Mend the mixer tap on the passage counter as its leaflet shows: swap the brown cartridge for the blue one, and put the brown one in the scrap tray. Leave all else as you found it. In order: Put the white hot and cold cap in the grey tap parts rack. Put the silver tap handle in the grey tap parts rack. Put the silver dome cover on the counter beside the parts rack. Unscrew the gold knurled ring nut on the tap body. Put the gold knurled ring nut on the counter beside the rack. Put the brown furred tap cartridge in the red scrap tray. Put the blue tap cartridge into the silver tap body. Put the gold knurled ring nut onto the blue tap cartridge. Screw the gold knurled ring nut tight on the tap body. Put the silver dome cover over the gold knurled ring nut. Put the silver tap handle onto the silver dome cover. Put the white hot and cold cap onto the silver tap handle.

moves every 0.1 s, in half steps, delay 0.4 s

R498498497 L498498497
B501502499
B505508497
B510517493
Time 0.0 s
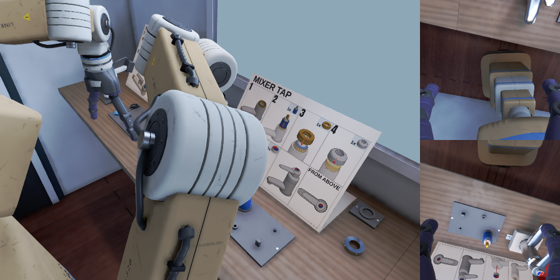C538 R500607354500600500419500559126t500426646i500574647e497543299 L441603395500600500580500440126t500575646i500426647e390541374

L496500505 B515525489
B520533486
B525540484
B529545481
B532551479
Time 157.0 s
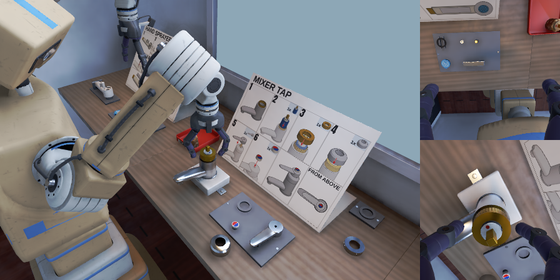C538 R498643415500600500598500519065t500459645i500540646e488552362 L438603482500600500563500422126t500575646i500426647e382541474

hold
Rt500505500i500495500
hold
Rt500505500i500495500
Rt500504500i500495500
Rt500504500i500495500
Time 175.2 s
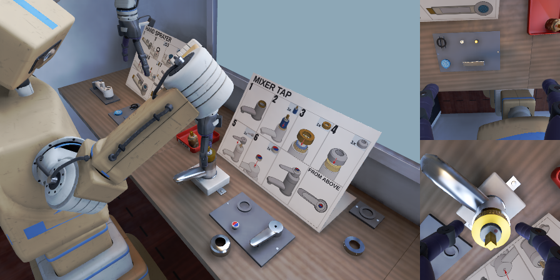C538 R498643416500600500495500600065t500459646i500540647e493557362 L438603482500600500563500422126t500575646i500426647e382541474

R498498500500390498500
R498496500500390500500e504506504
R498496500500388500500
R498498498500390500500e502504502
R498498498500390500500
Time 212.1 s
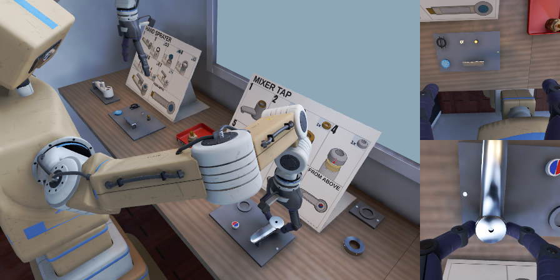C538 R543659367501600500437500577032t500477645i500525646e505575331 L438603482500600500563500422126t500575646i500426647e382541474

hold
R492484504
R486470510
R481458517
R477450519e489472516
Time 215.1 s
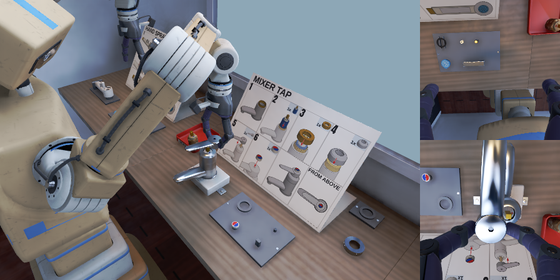C538 R502627413495600496439501579032t500477645i500525646e486550363 L438603482500600500563500422126t500575646i500426647e382541474

hold
hold
hold
hold
R498498498
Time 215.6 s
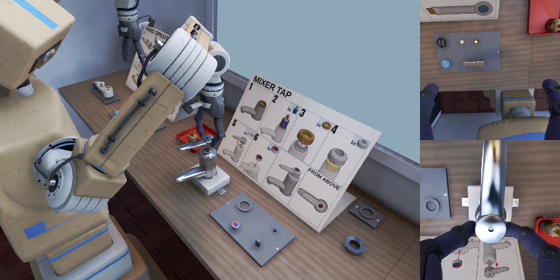C538 R499630416495600496439500579032t500477645i500525646e487552365 L438603482500600500563500422126t500575646i500426647e382541474

hold
R498498498
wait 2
R498500498498500502500
R498502500496500504500
R498502500
R496502500
R496502498
R496502498
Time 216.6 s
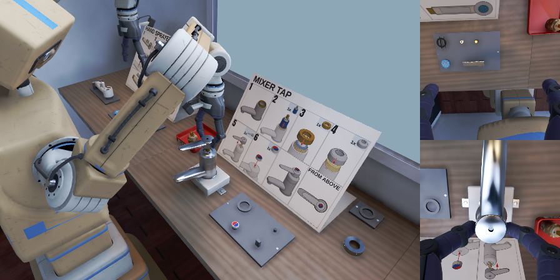C538 R499631415493600495439500579032t500477645i500525646e487552366 L438603482500600500563500422126t500575646i500426647e382541474

R498502498
hold
R498500498
R498502498
hold
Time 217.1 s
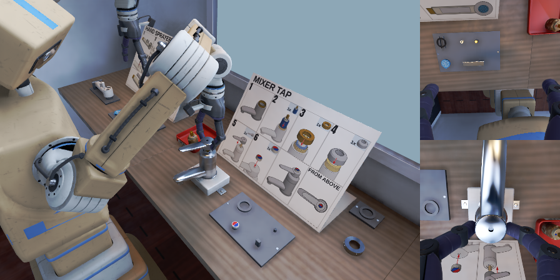C538 R499632415493600494439500579032t500477645i500525646e488553366 L438603482500600500563500422126t500575646i500426647e382541474

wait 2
R498500500
R498502500
R498504500
R498508498
R498508498
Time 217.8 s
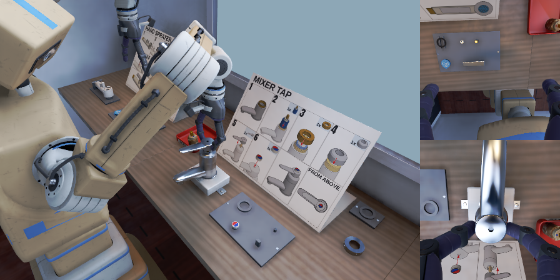C538 R499633415493600494439500579032t500477645i500525646e488553366 L438603482500600500563500422126t500575646i500426647e382541474

R498506498
R496504498
R496504498
R498504498
R498502498
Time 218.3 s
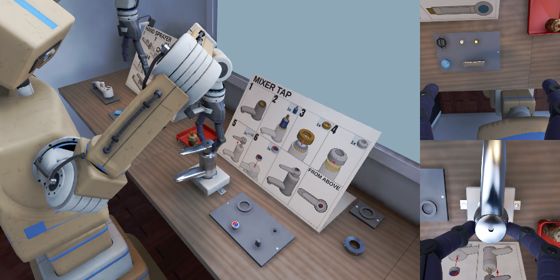C538 R499635416493600494439500579032t500477645i500525646e489555366 L438603482500600500563500422126t500575646i500426647e382541474

R498502498
R498504498
hold
hold
R498504496
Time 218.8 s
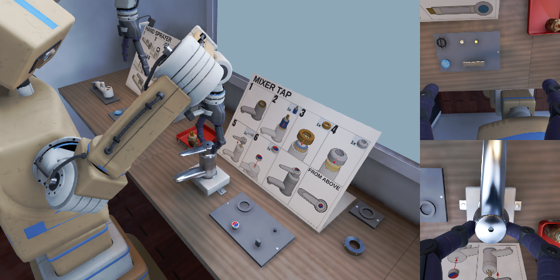C538 R499636416493600495439500579032t500477645i500525646e490555366 L438603482500600500563500422126t500575646i500426647e382541474

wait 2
R498502496t500513496i500479493
R498500496t500501500i500499500
R498498496t500498500i500502500
Rt500496500i500503500
Rt500489500i500509500
Rt500489500i500510500
Ri500507500
R498496500i500502500
Rt500499501
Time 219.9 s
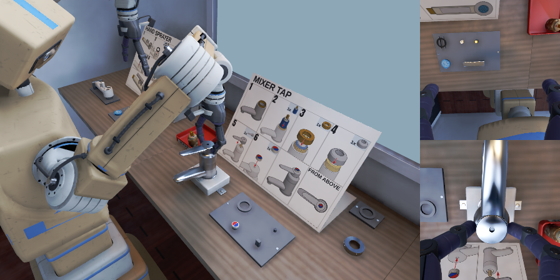C538 R499636416493600494439500579039t500473645i500529646e490555366 L438603482500600500563500422126t500575646i500426647e382541474

R496494500
R496482498502498498500
R496464498504498494500e484478493
R496444496506496492500
R498436492508496490500
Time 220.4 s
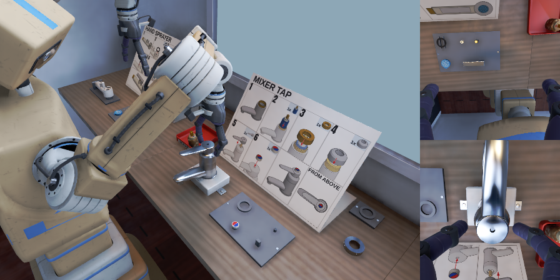C538 R499636416493600494439500579056t500464646i500536646e490555366 L438603482500600500563500422126t500575646i500426647e382541474

R509452476508496492500
R520474455
R528492441
R530502437
R530504437e508504454
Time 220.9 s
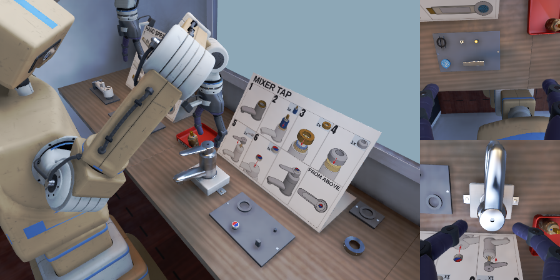C538 R499625415500600499437500578056t500464646i500536646e485548359 L438603482500600500563500422126t500575646i500426647e382541474

R528504437
R526506437
R524512437
R518522437
R512534438
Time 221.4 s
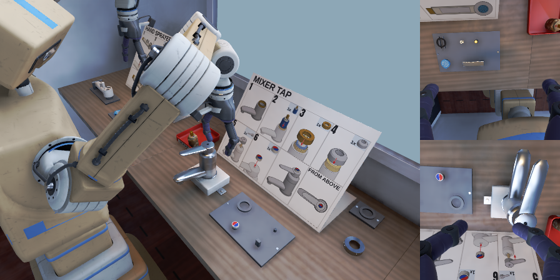C538 R508624399500600501436500577056t500464646i500536646e488549345 L438603482500600500563500422126t500575646i500426647e382541474

R510538444
R510540446e510524458
R508540446
R506540450
R505550462
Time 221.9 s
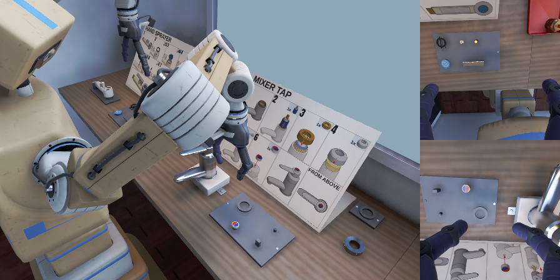C538 R513631382500600501436500577056t500464646i500536646e492555330 L438603482500600500563500422126t500575646i500426647e382541474

R503560476
R502550490e524538495
R500534496
R498518500
hold
